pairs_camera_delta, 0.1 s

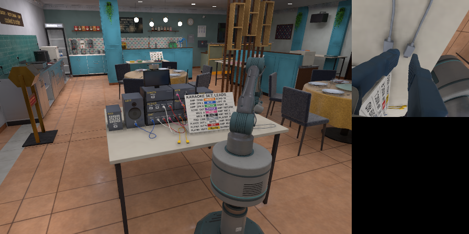R 589 48 1706, -20 98 7, 21 11 -97, 24. Base. Camera 1511, -1 -93 -36

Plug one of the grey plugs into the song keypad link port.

position x=+3 y=+9 z=-2 rotation rx=+0.4 ry=+3.2 rz=+1.3 grip=+4 | base forward=+0 left=+0 turn_left=+0.0
